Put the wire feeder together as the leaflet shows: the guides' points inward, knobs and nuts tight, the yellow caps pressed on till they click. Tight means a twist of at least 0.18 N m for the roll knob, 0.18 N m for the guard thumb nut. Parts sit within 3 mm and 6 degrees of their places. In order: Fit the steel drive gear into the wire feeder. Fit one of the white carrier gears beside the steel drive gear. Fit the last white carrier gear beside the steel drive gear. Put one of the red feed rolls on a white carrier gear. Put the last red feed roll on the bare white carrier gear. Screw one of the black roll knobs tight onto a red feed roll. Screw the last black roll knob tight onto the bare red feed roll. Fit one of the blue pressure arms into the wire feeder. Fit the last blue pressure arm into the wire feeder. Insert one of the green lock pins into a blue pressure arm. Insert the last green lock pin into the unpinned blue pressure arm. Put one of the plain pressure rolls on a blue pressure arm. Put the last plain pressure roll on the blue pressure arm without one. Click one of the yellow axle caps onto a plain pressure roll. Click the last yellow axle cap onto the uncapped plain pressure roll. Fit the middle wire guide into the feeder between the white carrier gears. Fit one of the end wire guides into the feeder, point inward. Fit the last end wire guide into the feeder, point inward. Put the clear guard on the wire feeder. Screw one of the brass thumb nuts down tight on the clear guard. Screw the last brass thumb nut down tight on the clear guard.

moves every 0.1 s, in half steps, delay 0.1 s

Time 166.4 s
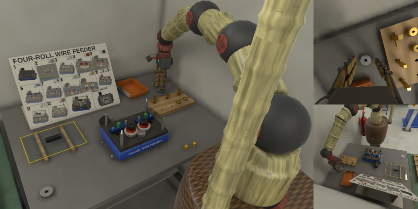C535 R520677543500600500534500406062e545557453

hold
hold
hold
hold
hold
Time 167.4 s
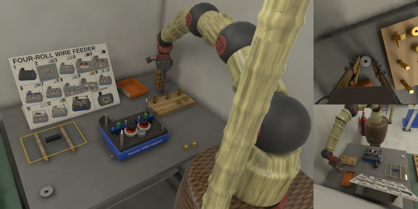C535 R520678543500600500534500406038e545557453

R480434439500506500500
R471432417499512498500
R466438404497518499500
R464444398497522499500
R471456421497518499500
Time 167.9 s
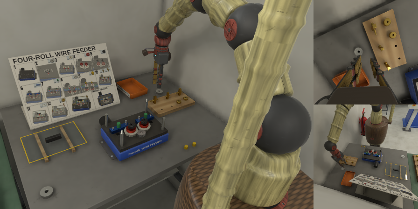C535 R514662527500600501525501403029e543534442

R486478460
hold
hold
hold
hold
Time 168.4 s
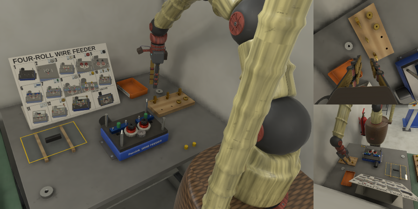C535 R510657517500600500518500402029e541526435

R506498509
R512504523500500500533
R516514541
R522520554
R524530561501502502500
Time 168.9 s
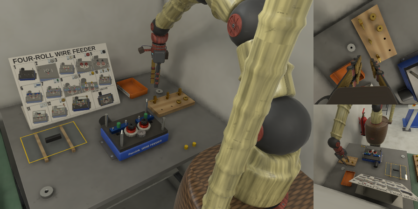C535 R512659522500600500518500402029e542530439

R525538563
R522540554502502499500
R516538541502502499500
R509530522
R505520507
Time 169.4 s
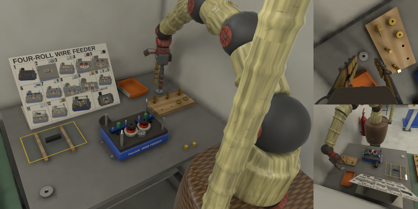C535 R518670537500600499516499401063e544547449

R502508499
hold
hold
hold
R501506497
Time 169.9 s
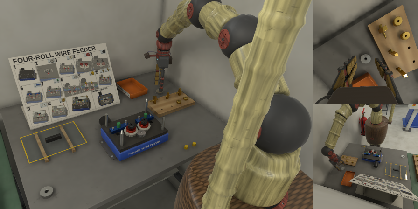C535 R518673539500600500516500401062e545550450

R500514496
R500518496
R501516497503500501467
R501514497
R501510497
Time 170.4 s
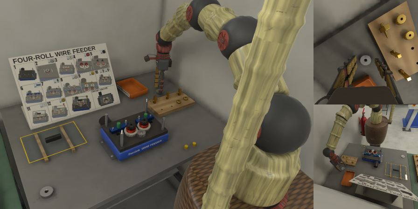C535 R519677538500600500516500401062e545553451

hold
hold
hold
hold
hold
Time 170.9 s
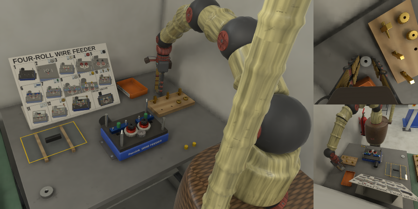C535 R519679538500600501516501401039e545554451

hold
R500480496
R498460490
R491438473500502500500
R484430448500506500500
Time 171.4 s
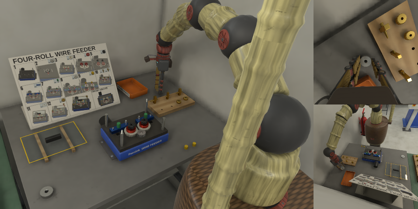C535 R518676538500600501516501401037e545550450

R475428426499510498500
R467430412497512499500
R463436403497514499500
R463442401498516501500
R464446398498516501500
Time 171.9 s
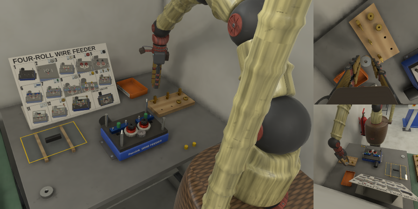C535 R512658519500600502507502400037e542527436

R464448398497516499500
R463448396496516500500
R463448396496516501500
R463452396498516501500
R464460394497516499500
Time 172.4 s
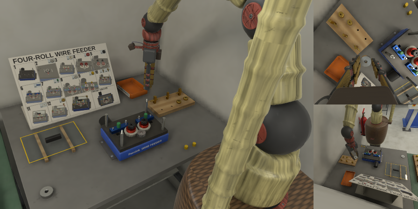C535 R501645492500600502492502400037e540508417

R461474393497516499500
R461490391498516501500
R461506391496516501500
R463518392496514501500
R466528399498512501500
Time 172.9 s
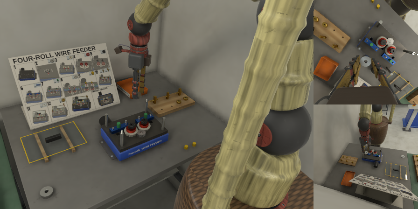C535 R491640463500600502477502403037e537498400

R471534410498510501500
R479536437
R490538463
R496530484
R500520496
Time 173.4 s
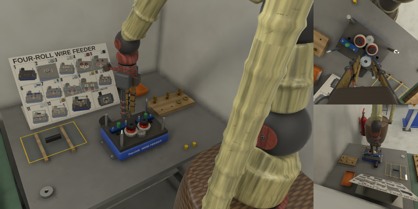C535 R484650443500600501470501405037e531499394

R502506499
hold
hold
hold
hold
